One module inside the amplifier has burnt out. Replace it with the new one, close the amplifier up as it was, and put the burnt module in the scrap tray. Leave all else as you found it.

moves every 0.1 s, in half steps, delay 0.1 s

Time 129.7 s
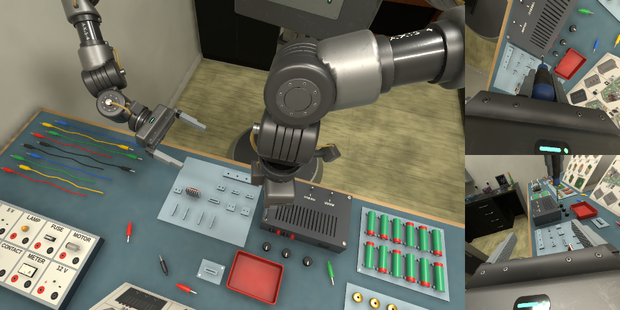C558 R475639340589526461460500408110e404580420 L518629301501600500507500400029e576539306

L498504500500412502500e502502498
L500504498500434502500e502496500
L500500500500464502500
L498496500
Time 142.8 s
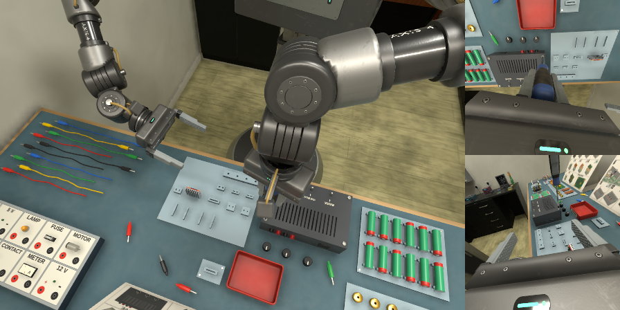C558 R475640340589526461460500408110e404580420 L518628301501600499412501548029e576538306

L500504500502390502500e502506498
L498504502500390502500e500502500
L498504502500390500500e498504498
L498502502500390500500e500504498
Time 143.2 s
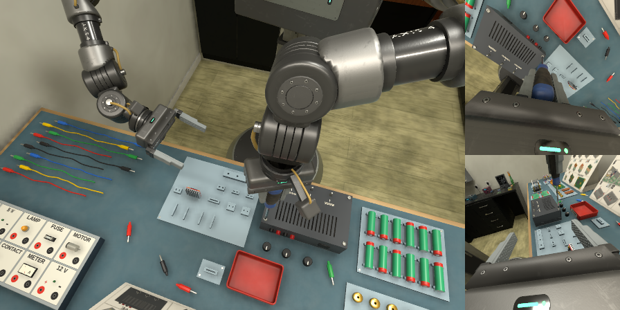C558 R475640340589526461460500408110e404580420 L519628301500600500403500475029e576538306

L498502500502390502500e502500498
L500502500502390502500e504504498
L500502500500390502500e502502498
L498502502500392502500e500502500
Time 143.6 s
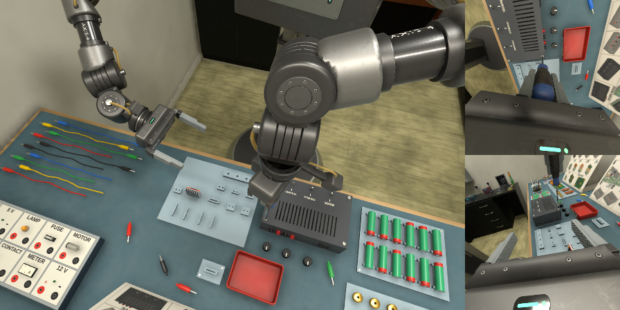C558 R475640340589526461460500408110e404580420 L518628301501600500445500416029e576538306

L498502500500390502500e502506498
L498504500500392502500e500500500
L498504500500390502500e502504498
L498504500500396502500e502510496
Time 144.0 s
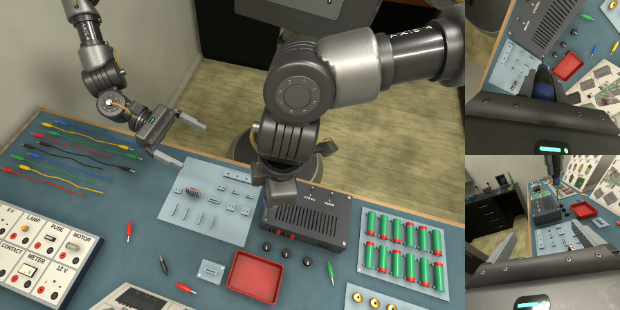C558 R475639340589526461460500408110e404580420 L518628302501600500517500401029e575538306

L498504498500414502500e504510497
L498504498502434502500e502496500
L500500498500462502500e502490502
L500494500e504490502
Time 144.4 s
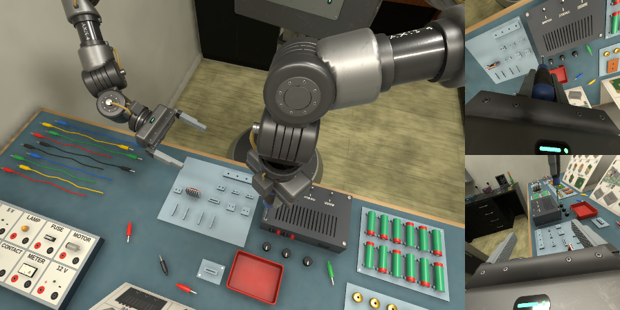C558 R475640340589526461460500408110e404580420 L518628301501600500566500425029e575538306

L500490500
L500488500500504502500
L500492500500520500500
L500496500500542500500
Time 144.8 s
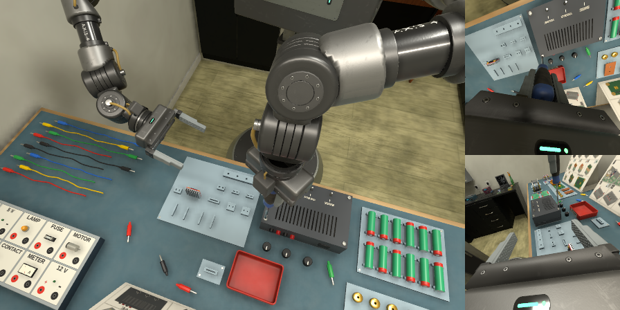C558 R475640339589526461460500408110e404580420 L518627301500600500567500426029e576537306

L500498500500572500500
L502500500500594500500
L502500500500604500500
L500498500500606500500
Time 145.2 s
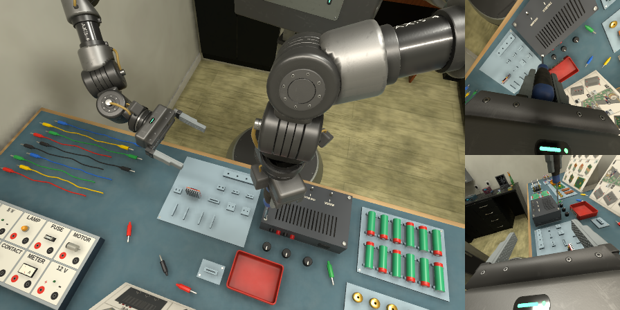C558 R475640340589526461460500408110e404580420 L518627301500600500521500402029e576535307

L500498500500608500500
L500498500500608500500e491478511
L500500500500608500500e491476511
L498500500498608500500e489476511
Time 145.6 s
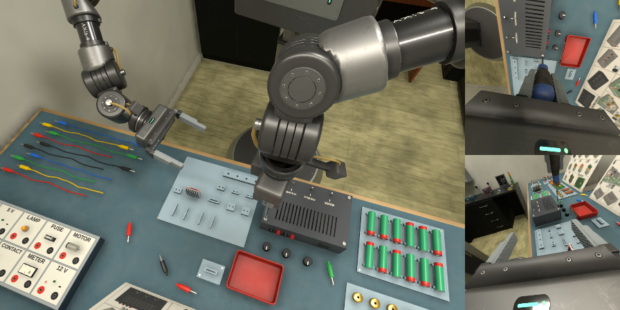C558 R475640340589526461460500408110e404580420 L518627301500600500450500414029e575532309

L500500502500610500500e493482509
L502498502500608500500e498494504
L502498500500608500500e500496502
L500500500500606500500e502504498
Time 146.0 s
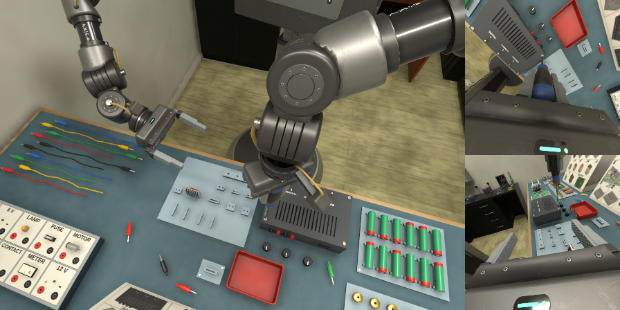C558 R475640340589526461460500408110e404580420 L518627301500600500405500470029e573528310

L500500500500608500500e498500500
L500500500500610500500e502502498
L500498500500610502500e500498500
L500500500500608500500e500498502
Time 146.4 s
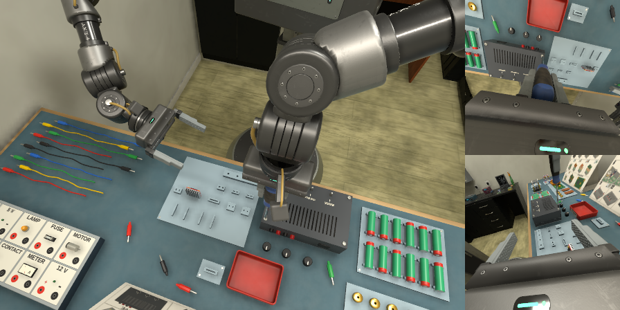C558 R475640340589526461460500408110e404580420 L518627301500600500409500542029e573528310

L500498500500608500500e500500500
L500498500500608500500
L500500500500608500500e502502498
L502500500500610500500e500498500
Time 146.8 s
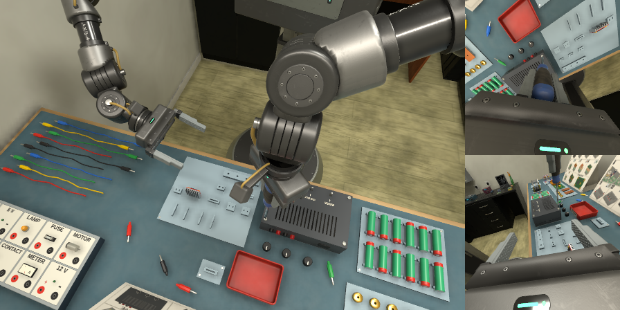C558 R475640340589526461460500408110e404580420 L518627301500600500461500592029e573528310

L500500500500610500500e504506497
L500498500500608500500e500498500
L500498500500608500500e500498502
L500496500500606500500e498492504
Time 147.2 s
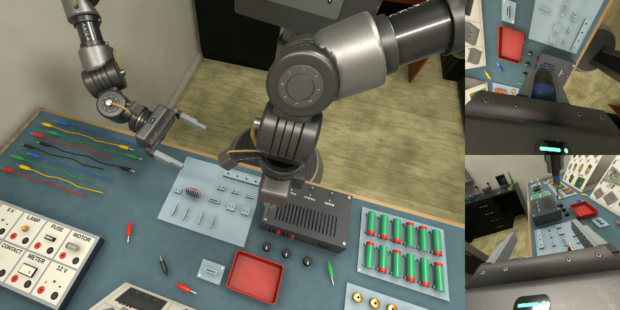C558 R475640340589526461460500408110e404580420 L518627301500600500534500594029e573529310

L502498500500590500500e502502498
L500498500500564500500e502504496
L502500500500536500500
L500500500
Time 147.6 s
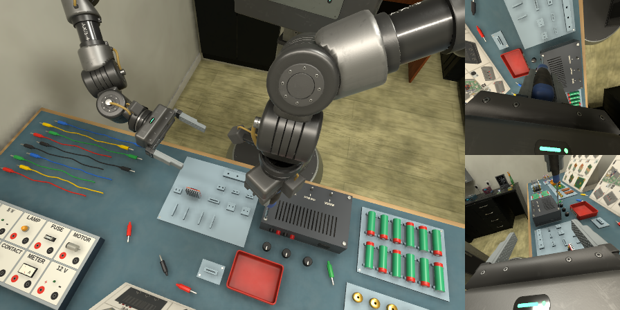C558 R475640340589526461460500408110e404580419 L518626301500600500578500562029e573528310

hold
L500498502500500500500
hold
L502500500
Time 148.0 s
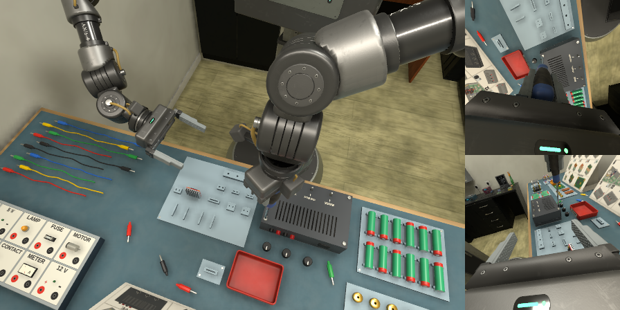C558 R475640340589526461460500408110e404580419 L518626301500600500580500560029e573528310

L502504498
L500508500
L500510500
L500508502
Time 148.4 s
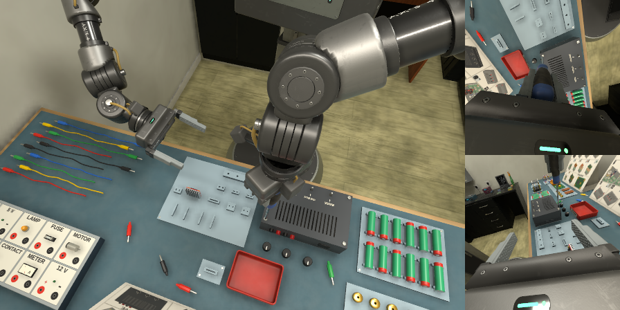C558 R475640340589526461460500408110e404580419 L518627301500600500580500560029e573529310

L500504502
L500504502500490500500
L500504500500470500500
L500504498500442500500
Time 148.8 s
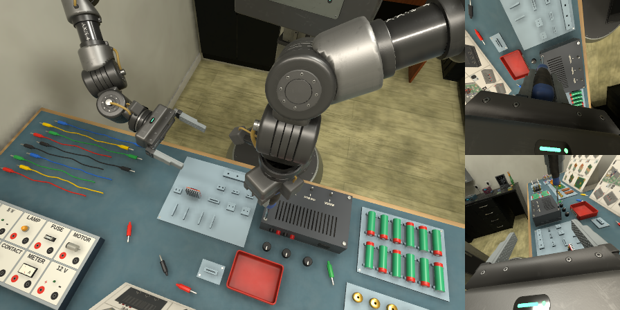C558 R475640340589526461460500408110e404580419 L518628301500600500577500563029e573530310

L500504498500416502500
L500504498500398502500
L500504500500392502500
L498504500500390500500
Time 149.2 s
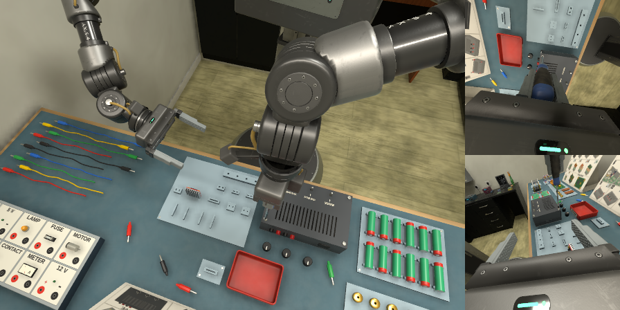C558 R475640340589526461460500408110e404580419 L518628301500600500531500595029e574533308

L498504500500390500500
L498504500500388502500e507520493
L500504500500390502500
L500504500500392502500e506508497
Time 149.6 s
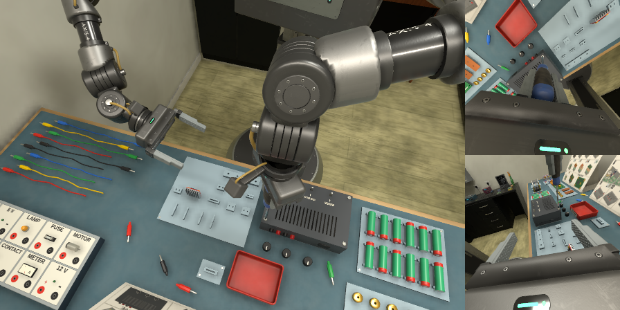C558 R475640340589526461460500408110e404580419 L518628301501600500458501591029e575537306

L500504500500390502500e504504498
L500504502500390502500e504506498
L498504502500390502500e502500500
L498504500502392502500e502502498
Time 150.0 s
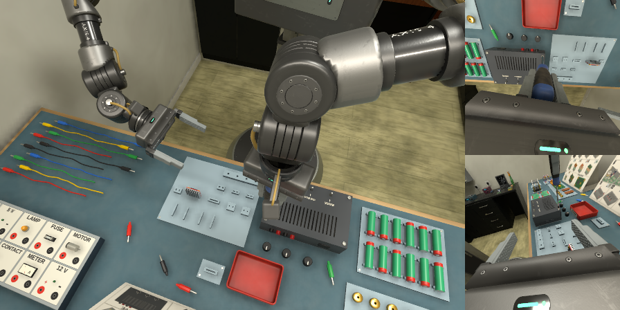C558 R475640340589526461460500408110e404580420 L518628302500600499408501538029e576538306

L500504500502392502500e502502496
L500502500502392502500e502502498
L498504500500390502500e502508498
L498504502500392500500e498502500
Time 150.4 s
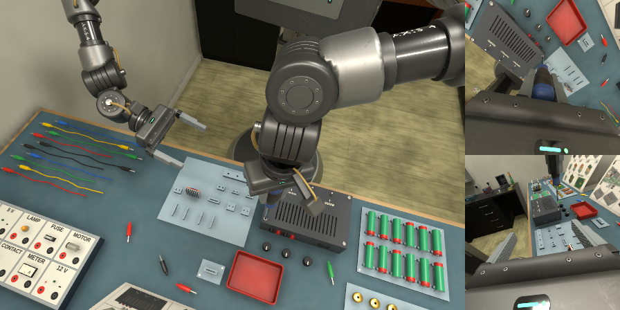C558 R475640340589526462460500408110e404580419 L519628301500600500406500466029e576538306

L498504502500390500500e498502500
L498504500500392502500e502506496
L498504500500392502500e502502500
L498504500502390502500e502504498
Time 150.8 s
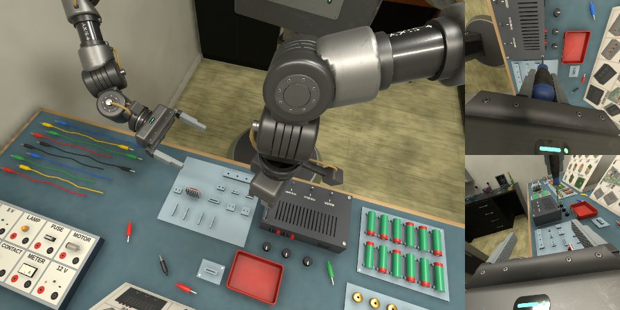C558 R475640340589526461460500408110e404580420 L518628302501600499453500412029e575538306

L498504500502390502500e504504498
L500504500500392502500e504502498
L500504500500390502500e504506497
L498504498500402502500e505512495
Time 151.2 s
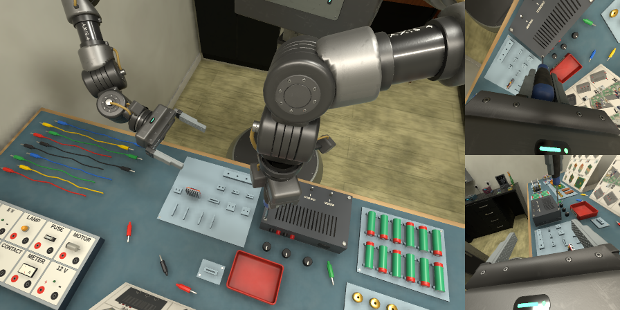C558 R475640340589526461460500408110e404580420 L518628302501600499525499403029e575538306

L498504498500422502500e500504498
L498502498500450502500e502492502
L500496498500476502500e502488502
L500492498
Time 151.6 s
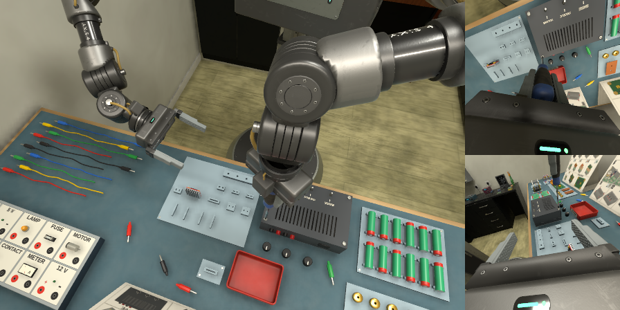C558 R475640340589526461460500408110e404580420 L518628301501600500565500424029e575538306

L498488500
L500492502500510500500
L500494502500530500500
L502498500500558500500
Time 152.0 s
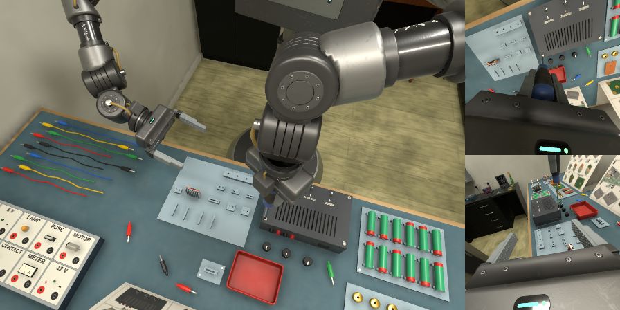C558 R475640340589526461460500408110e404580419 L518627301500600500564500424029e576537306

L500498500500584500500
L500500498500600500500
L500498500500608500500
L502500500500608500500
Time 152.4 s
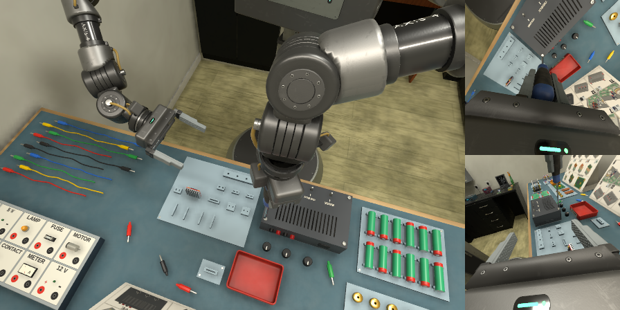C558 R475640340589526461460500408110e404580419 L518627301500600500512500401029e575535307

L500498500500608500500
L500498500500606500500e492476513
L500498500500606500500e490474513
L500500500498608500500e492476513
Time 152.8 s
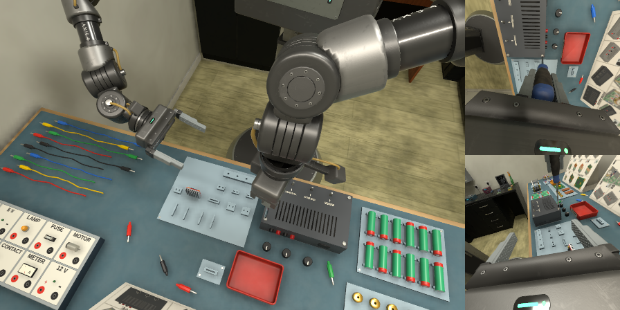C558 R475640340589526461460500408110e404580420 L518627301500600500449500414029e574531309

L500500502500608500500e498490504
L502500502500608500500e500496502
L502498500500608500500e502498500
L502498500500608500500e502500500
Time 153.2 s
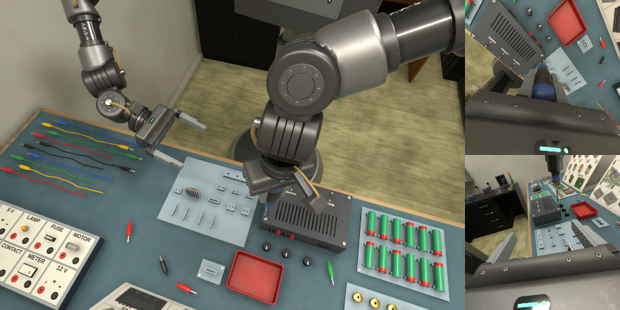C558 R475640340589526461460500408110e404580420 L518627301500600500402500480029e573528310

L500498502500608500500e500498502
L500500502500608500500e500502498
L500502502500608500500e498498502
L500500500500608500500e500502498
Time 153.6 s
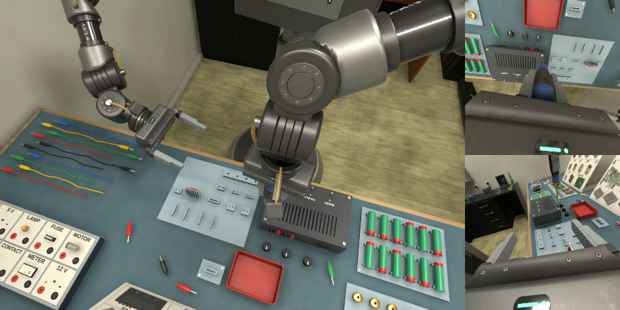C558 R475640340589526461460500408110e404580420 L518626302500600500414500550029e573528310

L500500500500610500500
L500498500500608500500e502500500
L500500500500608500500e502502500
L500498500500610500500e500498500
